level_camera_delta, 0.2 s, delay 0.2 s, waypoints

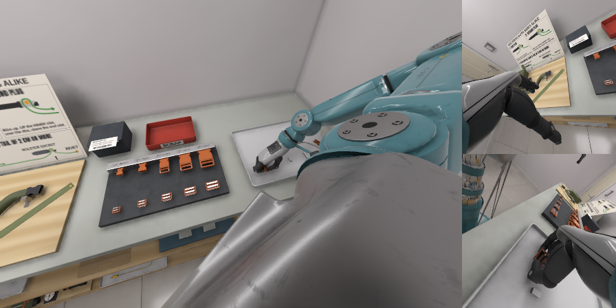R 129 525 337, 0 100 0, -96 0 -27, 7, tips 18 30 106, 18 60 107, 6 43 68. L -451 299 19, 0 100 0, 75 0 -66, 96, tips 15 12 123, 21 -106 124, 4 -106 125. Base. Head -49 52. Camera 526, 0 78 62, 100 0 0

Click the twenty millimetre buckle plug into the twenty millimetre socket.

R503500498500500500497t500502499i500497499m500501499 E501500
